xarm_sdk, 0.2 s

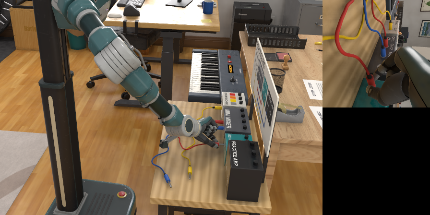R 557 -165 41, 72 14 -68, -13 99 7, 4, tips 17 33 125, 16 60 125, 7 45 63, -10 43 56, -22 42 51. Base. Camera 551 -1352 832, -14 86 -49, 99 17 2
arm.set_servo_cartesian([557.4, -165.5, 41.1, 174.3, 47.1, -176.6])
arm.set_gripper_position(40)
arm.move_thumb(16.5, 33.2, 124.6)
arm.move_index(15.9, 60.1, 125.5)
arm.move_middle(6.7, 45.2, 63.3)
arm.move_ring(-10.2, 43.0, 56.1)
arm.move_little(-22.3, 41.8, 50.9)
base.move(0.0, 0.0, 0.0)

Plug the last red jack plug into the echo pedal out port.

arm.set_servo_cartesian([537.4, -166.4, 37.9, 174.1, 47.0, -177.5])
arm.set_gripper_position(85)
arm.move_thumb(16.0, 29.2, 124.6)
arm.move_index(14.9, 64.6, 125.5)
arm.move_middle(6.7, 44.7, 65.3)
arm.move_ring(-10.2, 42.4, 58.1)
arm.move_little(-22.3, 41.3, 52.9)
base.move(-0.2, 0.0, 0.0)
